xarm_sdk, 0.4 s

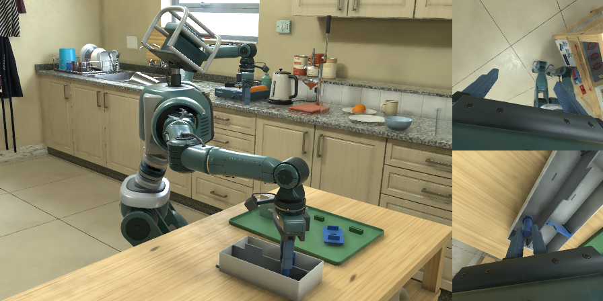R 304 -731 75, 0 0 -100, -5 100 0, 17. L 316 333 270, 0 0 -100, 0 -100 0, 110. Base. Camera 90 -1708 599, 7 96 -26, 100 -6 3
right.set_servo_cartesian([303.6, -731.1, 75.5, -180.0, 0.1, -177.2])
right.set_gripper_position(128)
left.set_servo_cartesian([316.2, 332.7, 269.6, 180.0, 0.0, 0.0])
left.set_gripper_position(850)
base.move(0.0, 0.0, 0.0)

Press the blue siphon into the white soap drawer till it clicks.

right.set_servo_cartesian([303.3, -731.5, 58.7, -180.1, -0.2, -177.2])
right.set_gripper_position(0)
